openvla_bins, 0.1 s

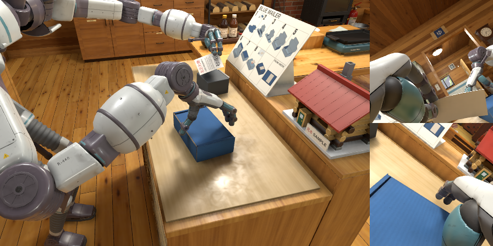R 74 14 910, 2 82 57, 93 -23 29, 119, tips 21 -30 142, 30 146 143, 5 147 144. L 139 -312 1192, 14 91 -40, -8 41 91, 0, tips 22 -54 151, 30 -69 154, 6 -69 154. Base. Camera 1388, -1 -82 -57

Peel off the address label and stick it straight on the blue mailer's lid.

128 131 130 128 128 128 255 128 128 128 128 128 128 128 128 128 128 128 128 128 128 128 0 128 128 128 128 128 128 128 128 128 128 128 128
